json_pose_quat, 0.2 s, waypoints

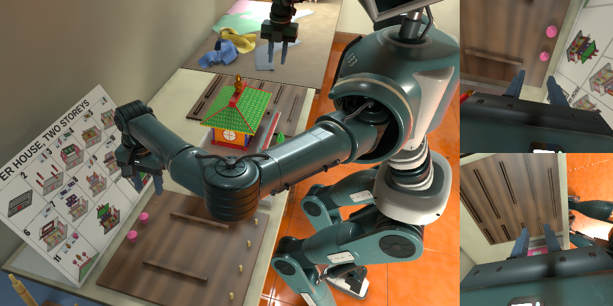R 402 -189 200, 0 0 -100, -98 -20 0, 30. L 466 418 107, 0 -1 -100, 98 21 -1, 46. Base. Camera -12 853 749, 38 -66 -65, -87 -49 0
{"right": {"position": [0.402, -0.189, 0.200], "rotation": [0.001, 0.776, -0.631, 0.002], "gripper": 0.030}, "left": {"position": [0.466, 0.418, 0.107], "rotation": [0.000, -0.628, -0.778, 0.003], "gripper": 0.046}, "base": [0.000, 0.000, 0.000]}

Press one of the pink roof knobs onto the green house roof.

{"left": {"position": [0.474, 0.442, 0.074], "rotation": [0.000, -0.628, -0.778, 0.002]}}
